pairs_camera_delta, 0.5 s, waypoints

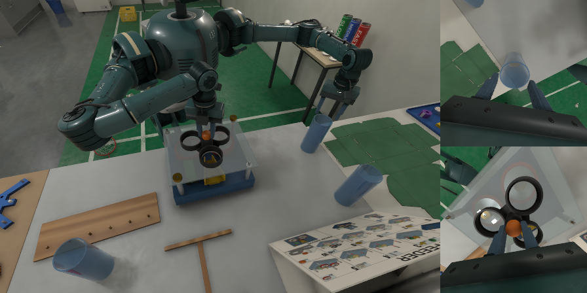R -46 -45 670, -1 65 76, 98 15 -11, 31. L 413 -128 758, -1 65 76, -86 -39 32, 62. Base. Camera 693, 1 -65 -76

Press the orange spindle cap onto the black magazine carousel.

R: position x=+0 y=+7 z=+8 rotation rx=+0.1 ry=+0.0 rz=+0.0 grip=-9 | L: position x=+0 y=+0 z=+0 | base forward=+0 left=+0 turn_left=+0.0
